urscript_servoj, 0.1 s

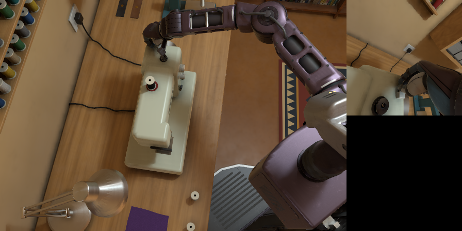R joints 91 12 -112 61 77 -40 41, 657 7 284, 0 0 -100, 94 35 0, 1, tips 13 33 104, 20 47 105, 5 47 105, -8 34 56, -18 33 50. Torso joints 779. Camera 98 265 1253, 30 -16 -94, -59 -81 -5
servoj([1.5816, 0.2059, -1.9612, 1.0579, 1.3437, -0.6983, 0.7195])
rq_move(251)
set_thumb([0.013, 0.033, 0.104])
set_index([0.020, 0.047, 0.105])
set_middle([0.005, 0.047, 0.105])
set_ring([-0.008, 0.034, 0.056])
set_little([-0.018, 0.033, 0.050])
set_torso([0.779])

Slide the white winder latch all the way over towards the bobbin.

servoj([1.5939, 0.2057, -1.9515, 1.0574, 1.3569, -0.7133, 0.7073])
rq_move(227)
set_thumb([0.012, 0.025, 0.106])
set_index([0.020, 0.046, 0.105])
